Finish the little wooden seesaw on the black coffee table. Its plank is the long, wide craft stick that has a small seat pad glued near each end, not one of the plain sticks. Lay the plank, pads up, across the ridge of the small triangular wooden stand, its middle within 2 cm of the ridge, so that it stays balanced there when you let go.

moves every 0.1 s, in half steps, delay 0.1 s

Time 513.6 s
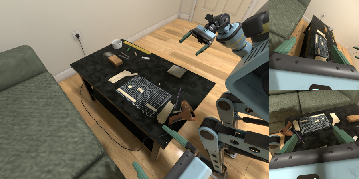C549 R572600410421543456445483582110e676619415 L507590280448533579568459561110e611572219

hold
Le494480492
Le493450478
Le488432475
Le486428476
L500500500e484432480
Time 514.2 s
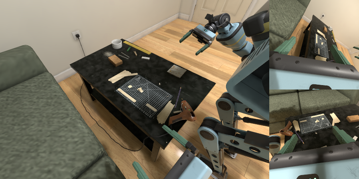C549 R572600410421543456445483582110e676619415 L507591280449533579568459561110e609563215

L500498500e482438483
L500498500e479444487
Le478446489
Le477452491
Le478454493
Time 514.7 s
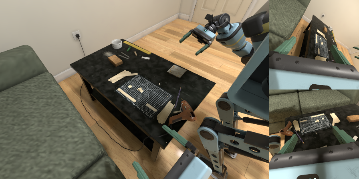C549 R572600410421543456445483582110e676619415 L507590280449534579567459561110e603544210

Le478456496
L500498500e476458497
L500498500501500502500e476460497
Le476462500
Le474462501
